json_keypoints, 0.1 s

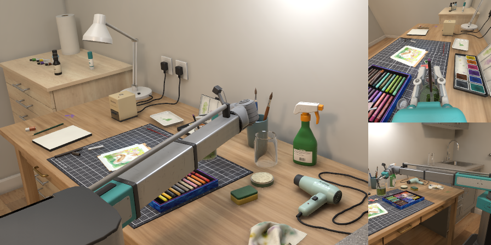R 504 -852 155, 92 30 -26, 31 -95 0, 14. Camera -814 168 826, 75 -54 -38, -61 -79 -7
{"arm": {"points": [394.4, -887.8, 186.6, 499.1, -835.4, 155.4, 509.8, -868.1, 155.3]}}

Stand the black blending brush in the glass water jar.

{"arm": {"points": [394.4, -887.8, 186.6, 495.8, -825.3, 155.4, 513.1, -878.1, 155.3]}}
